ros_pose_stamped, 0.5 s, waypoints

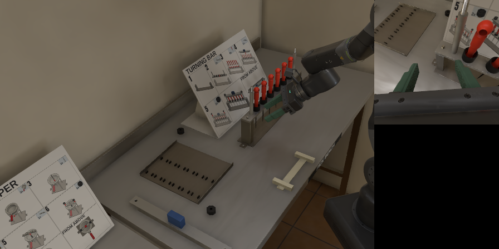R 451 217 153, 27 73 -62, 95 -32 3, 65. Base. Camera -615 655 962, 80 -11 -59, -20 -98 -9
pose: {position: {x: 0.4513, y: 0.2169, z: 0.1534}, orientation: {x: -0.729, y: -0.529, z: -0.360, w: 0.242}}
gripper: {position: 0.0649}
base: {forward: 0.0000, left: 0.0000, turn_left: 0.000}

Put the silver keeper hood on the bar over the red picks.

pose: {position: {x: 0.3393, y: 0.3765, z: 0.1240}, orientation: {x: -0.594, y: -0.691, z: -0.281, w: 0.301}}
base: {forward: -0.0001, left: 0.0002, turn_left: 0.000}
